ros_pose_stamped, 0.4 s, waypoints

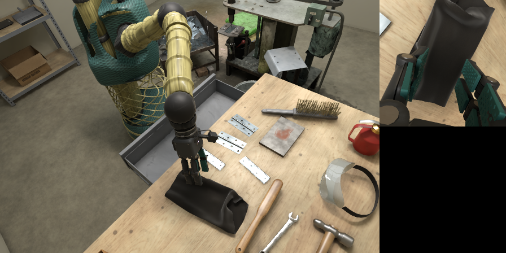R 421 -1118 996, 8 -38 -92, -37 -87 32, 51. Camera 469 -1481 1673, -7 63 -77, 99 -4 -13
pose: {position: {x: 0.4212, y: -1.1180, z: 0.9963}, orientation: {x: 0.964, y: -0.177, z: 0.076, w: 0.181}}
gripper: {position: 0.0508}

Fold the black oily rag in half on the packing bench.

pose: {position: {x: 0.3999, y: -1.1153, z: 0.9810}, orientation: {x: 0.990, y: 0.034, z: 0.056, w: 0.122}}
gripper: {position: 0.0538}
